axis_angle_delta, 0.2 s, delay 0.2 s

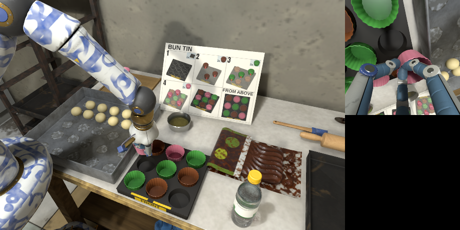R 376 -305 96, 18 18 -97, 66 70 25, 1, tips 0 -13 147, 6 3 146, -5 3 147. Base. Camera -77 -647 706, 68 35 -64, 44 -90 -3

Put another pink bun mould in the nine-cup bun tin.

position: -3.2 -2.4 -4.5; rotation: -0.33 0.31 0.89 3.4; gripper: 0.0; thumb: 0.0 0.7 -0.3; index: -0.7 -0.4 -0.4; middle: 0.8 -0.4 -0.6
base: 0.0 0.0 0.0
